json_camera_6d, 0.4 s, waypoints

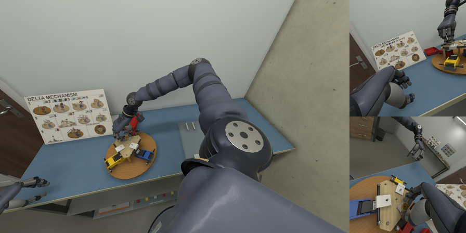R -263 109 631, 0 69 72, -83 40 -38, 22, tips 15 28 124, 24 65 126, 6 65 126, -10 41 66, -21 39 60. L -545 302 482, 27 34 90, 19 90 -40, 20, tips 15 -30 124, 21 -64 126, 4 -64 125, -12 -65 122, -27 -67 110. Base. Head -55 46. Camera 658, 0 -70 -72
{"right": {"position": [-0.263, 0.109, 0.631], "rotation": [0.554, 0.599, -0.578, -0.832, 0.400, -0.383], "gripper": 0.022, "thumb": [0.015, 0.028, 0.124], "index": [0.024, 0.065, 0.126], "middle": [0.006, 0.065, 0.126], "ring": [-0.010, 0.041, 0.066], "little": [-0.021, 0.039, 0.060]}, "left": {"position": [-0.545, 0.302, 0.482], "rotation": [0.944, -0.277, -0.177, 0.188, 0.897, -0.399], "gripper": 0.020, "thumb": [0.015, -0.030, 0.124], "index": [0.021, -0.064, 0.126], "middle": [0.004, -0.064, 0.125], "ring": [-0.012, -0.065, 0.122], "little": [-0.027, -0.067, 0.110]}, "base": [0.000, 0.000, 0.000], "head": [-0.968, 0.798]}

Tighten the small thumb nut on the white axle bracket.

{"right": {"position": [-0.262, 0.109, 0.632], "rotation": [0.977, 0.154, -0.147, -0.212, 0.703, -0.678], "gripper": 0.022, "thumb": [0.015, 0.029, 0.124], "index": [0.024, 0.065, 0.126], "middle": [0.006, 0.065, 0.125], "ring": [-0.010, 0.041, 0.065], "little": [-0.021, 0.039, 0.060]}, "left": {"position": [-0.544, 0.302, 0.483], "rotation": [0.944, -0.277, -0.178, 0.188, 0.898, -0.399], "gripper": 0.019, "thumb": [0.015, -0.030, 0.124], "index": [0.021, -0.064, 0.126], "middle": [0.004, -0.064, 0.125], "ring": [-0.012, -0.065, 0.122], "little": [-0.027, -0.068, 0.110]}, "base": [0.000, 0.000, 0.000], "head": [-0.967, 0.798]}
